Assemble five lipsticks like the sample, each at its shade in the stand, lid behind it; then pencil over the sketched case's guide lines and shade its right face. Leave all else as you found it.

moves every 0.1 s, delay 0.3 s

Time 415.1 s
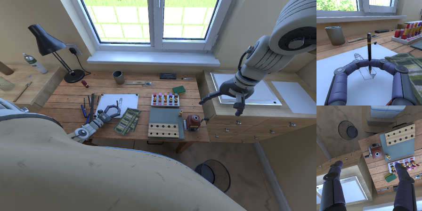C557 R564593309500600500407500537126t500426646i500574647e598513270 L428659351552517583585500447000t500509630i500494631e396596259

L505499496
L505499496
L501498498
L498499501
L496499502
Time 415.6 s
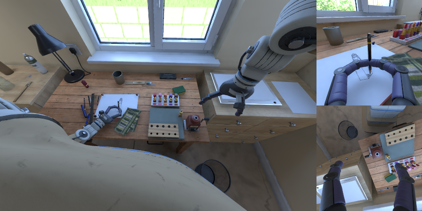C557 R564593309500600500407500537126t500426646i500574647e598513270 L430659349552517583585500447000t500509630i500494631e397596258

L496498502
L495498502
L495499502
L496499502
L497499501
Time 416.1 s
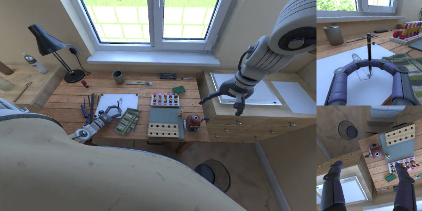C557 R564593309500600500407500537126t500426646i500574647e598513270 L429659350552517583585500447000t500509630i500494631e396596258

L500498500
L503498498
L505498497
L506499496
L506499495
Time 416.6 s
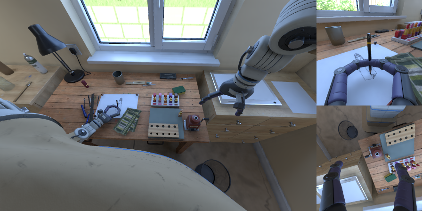C557 R564593309500600500407500537126t500426646i500574647e598513270 L427659351553518583585500447000t500509630i500494631e396596260

L506499495
L505499496
L504499496
L502499498
L499499500
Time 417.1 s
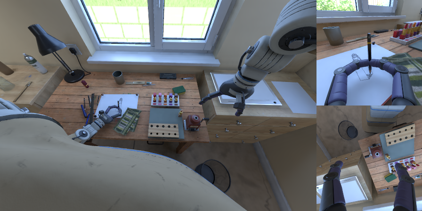C557 R564593308500600500407500537126t500426646i500574647e598513270 L430659350552517583585500447000t500509630i500494631e397596258

L497499502
L496498502
L496498502
L496499502
L496499502
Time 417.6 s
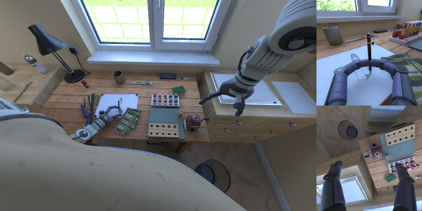C557 R564593309500600500407500537126t500426646i500574647e598513270 L430659350553517583585500447000t500509630i500494631e397596258

L496498501
L496498502
L496499502
hold
hold
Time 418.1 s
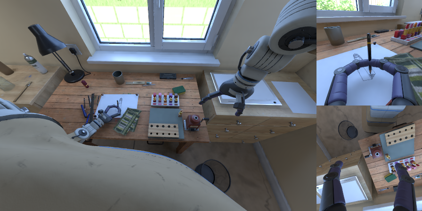C557 R564593309500600500407500537126t500426646i500574647e598513270 L428659351553517583585500447000t500509630i500494631e396596259

hold
L502498498
L503499497
L505499497
L505499496
L505498496
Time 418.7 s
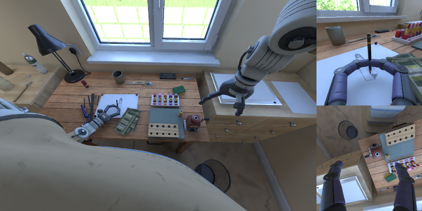C557 R564593309500600500407500537126t500426646i500574647e598513270 L427659352552518583585500447000t500509630i500494631e396596260

L505499496
L505499496
L505498496
L505499496
L505499496
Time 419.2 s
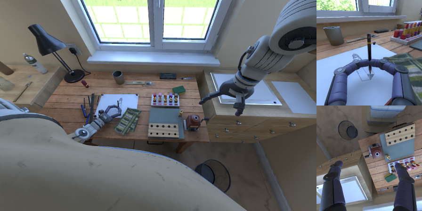C557 R564593308500600500407500537126t500426646i500574647e598513270 L429659350552517583585500447000t500509630i500494631e397596259

L502499498
L499499500
L497498501
L496499502
L496499502
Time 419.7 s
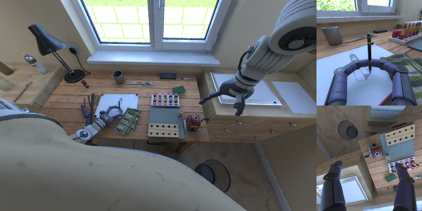C557 R564593308500600500407500537126t500426646i500574647e598513270 L431659349552517583585500447000t500509630i500494631e397596257

L496498502
L495498502
L495499502
L496499502
L496498502
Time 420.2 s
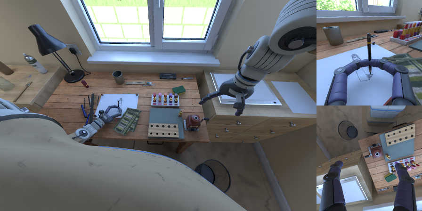C557 R564593309500600500407500537126t500426646i500574647e598513270 L429659350553517583585500447000t500509630i500494631e397596259

L498498501
L502499499
L505499496
L506499495
L505499496
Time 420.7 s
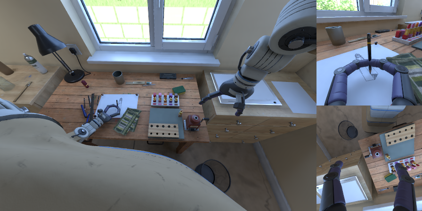C557 R564593309500600500407500537126t500426646i500574647e598513270 L427659352552517583585500447000t500509630i500494631e396596260

L505499496
L505499496
L505499496
L505499496
L505499496
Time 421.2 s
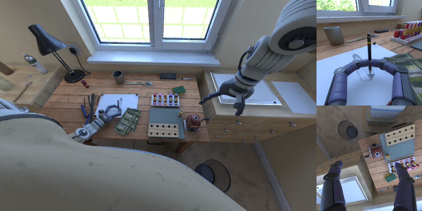C557 R564593309500600500407500537126t500426646i500574647e598513270 L429659351552517583585500447000t500509630i500494631e397596259

L503498497
L499499500
L497499502
L496498502
L496499502
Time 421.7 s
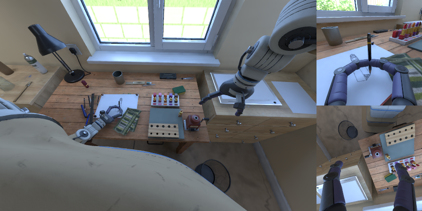C557 R564593309500600500407500537126t500426646i500574647e598513270 L431659350552517583585500447000t500509630i500494631e397596257

L496499502
L496498502
L495499502
L496499502
L496498501
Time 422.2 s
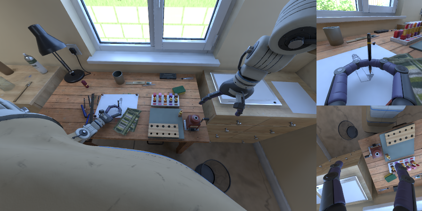C557 R564593309500600500407500537126t500426646i500574647e598513270 L429659351553517583585500447000t500509630i500494631e397596259

L497498500
hold
hold
hold
L503499498
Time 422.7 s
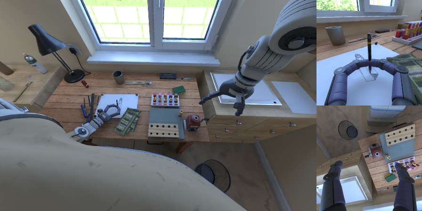C557 R564593309500600500407500537126t500426646i500574647e598513270 L427659352552517583585500447000t500509630i500494631e396596260

L505499497
L506499496
L506499496
L506499496
L506499495
L505499495
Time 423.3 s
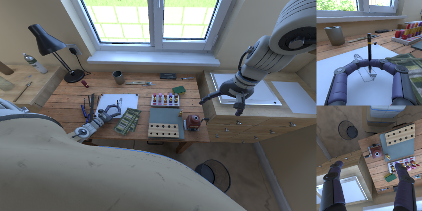C557 R564593308500600500407500537126t500426646i500574647e598513270 L428659352552517583585500447000t500509630i500494631e397596260

L505499496
hold
L499499500
L496499502
L495499503
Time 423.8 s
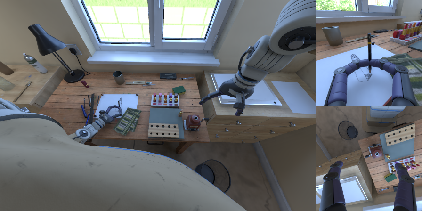C557 R564593309500600500407500537126t500426646i500574647e598513270 L431659350552517583585500447000t500509630i500494631e397596258

L495499503
L494498503
L494498503
L495499503
L498499501
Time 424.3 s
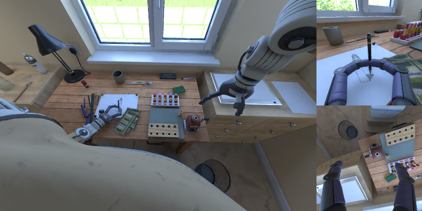C557 R564593309500600500407500537126t500426646i500574647e598513270 L429659351553517583585500447000t500509630i500494631e397596259

L502498498
L505498496
L506499495
L505499496
L506499496
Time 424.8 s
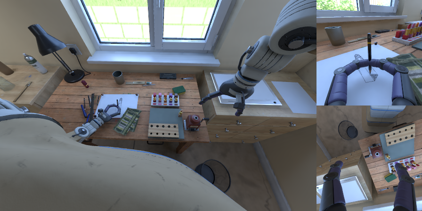C557 R564593309500600500407500537126t500426646i500574647e598513270 L428659352552517583585500447000t500509630i500494631e397596260

L506499495
L506499495
L503499497
L499499500
L497499502
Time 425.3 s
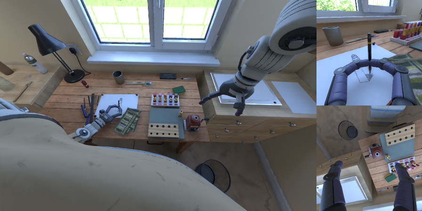C557 R564593308500600500407500537126t500426646i500574647e598513270 L430659351552517583585500447000t500509630i500494631e397596258

L495499503
L494498503
L494498503
L495499503
L495499502
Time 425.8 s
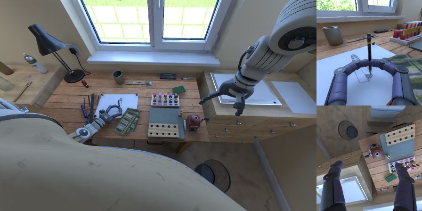C557 R564593309500600500407500537126t500426646i500574647e598513270 L430659351553517583585500447000t500509630i500494631e397596259

L498498500
L502498498
L505499497
L506499496
L506499495
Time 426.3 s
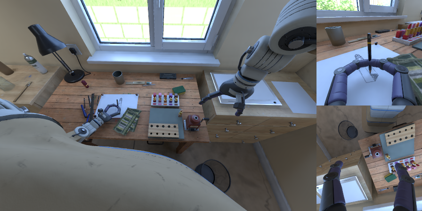C557 R564593309500600500407500537126t500426646i500574647e598513270 L427659353552517583585500447000t500509630i500494631e397596261

L506499495
L506499495
L506499495
L503499498
L499499500
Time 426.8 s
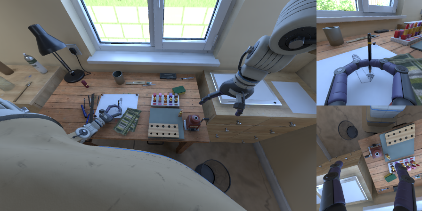C557 R564593308500600500407500537126t500426646i500574647e598513270 L430659351552517583585500447000t500509630i500494631e397596259

L496498502
L495499503
L495499503
L495498503
L495498502
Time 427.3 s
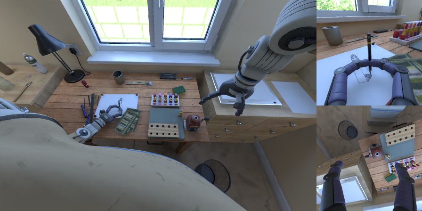C557 R564593309500600500407500537126t500426646i500574647e598513270 L430659351552518583585500447000t500509630i500494631e397596259

L495499502
L497499501
hold
hold
hold
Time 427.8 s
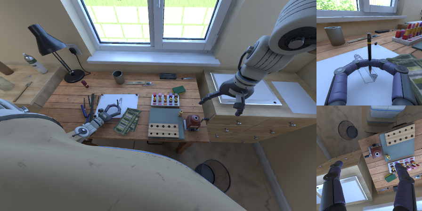C557 R564593308500600500407500537126t500426646i500574647e598513270 L427659353553517583585500447000t500509630i500494631e397596261

L502498498
L505498497
L506499496
L506499496
L506498495
L506499495
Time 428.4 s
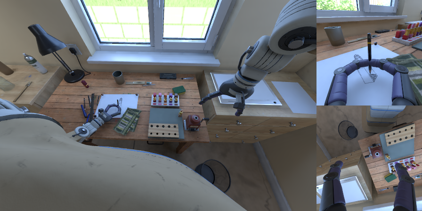C557 R564593309500600500407500537126t500426646i500574647e598513270 L428659353552517583585500447000t500509630i500494631e397596260

L505499496
L504499497
L501499499
L498498501
L496499502
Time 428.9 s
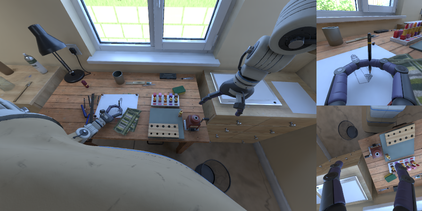C557 R564593309500600500407500537126t500426646i500574647e598513270 L431659351552517583585500447000t500509630i500494631e398596259

L495499503
L495498503
L494498503
L494499502
L496499501
